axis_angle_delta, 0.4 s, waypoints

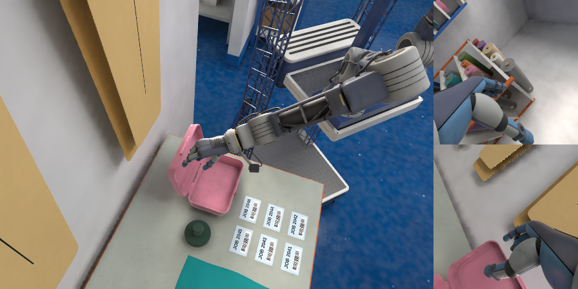R 259 -751 199, -13 -45 -88, -23 -85 47, 36, tips 13 5 105, 13 70 105, 5 37 62, -9 34 55. L 670 -81 566, 51 -85 15, -84 -53 -11, 81, tips 13 10 103, 18 -89 104, 3 -89 105, -11 -90 102. Camera 669 -968 953, -48 33 -81, 45 89 9

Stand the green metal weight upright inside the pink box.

right position: 12.1 -2.6 -9.3; rotation: 0.46 -0.13 0.88 10.2; gripper: 3.2; thumb: 0.0 0.4 0.0; index: 0.0 -0.2 0.0; middle: 0.0 0.0 0.0; ring: 0.0 0.0 0.0
left position: 0.0 0.0 0.0; rotation: -0.01 -1.00 -0.04 0.1
